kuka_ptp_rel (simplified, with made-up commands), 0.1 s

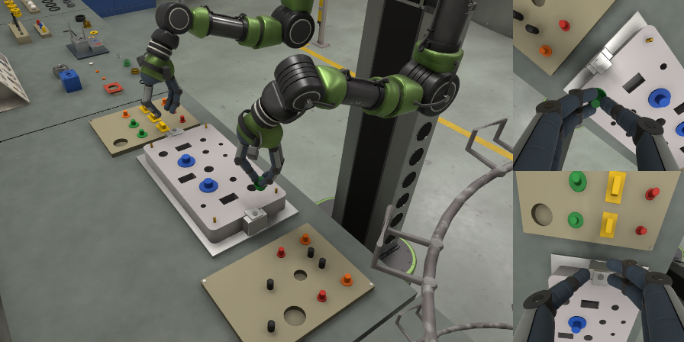R joints 7 0 109 15 -71 158, 520 -249 95, 0 1 -100, -97 -25 0, 21, tips 0 -20 146, 12 19 147, -12 18 147. L joints -5 -4 115 26 -82 139, 472 136 110, 0 1 -100, 65 -76 -1, 2, tips 0 10 145, 12 -10 147, -12 -10 147. Torso joints 692. Base. Camera 849 680 668, -43 -64 -64, -83 56 0

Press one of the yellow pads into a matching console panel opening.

R: PTP_REL {A1 1.25, A2 -0.07, A3 -0.77, A4 -1.16, A5 1.03, A6 1.60}
R: GRIP(20.7)
L: PTP_REL {A1 -1.67, A2 -0.01, A3 -0.02, A4 -0.88, A5 0.65, A6 1.44}
L: GRIP(0.0)
